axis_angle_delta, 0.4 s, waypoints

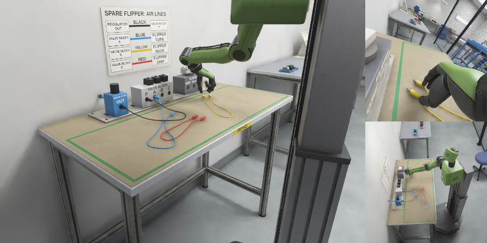R 363 -559 897, 5 -13 -99, -77 -64 4, 26, tips 15 26 125, 24 67 125, 6 68 125, -10 41 66. Base. Camera -5 714 1245, 34 -87 -37, -93 -36 -1

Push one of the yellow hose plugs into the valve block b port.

position: 0.1 -0.2 -0.4; rotation: 0.67 -0.74 0.03 0.2; gripper: 2.6; thumb: 0.0 0.0 0.0; index: 0.0 0.1 0.0; middle: 0.0 0.0 0.0; ring: 0.0 0.0 0.0
base: 0.0 0.0 0.0
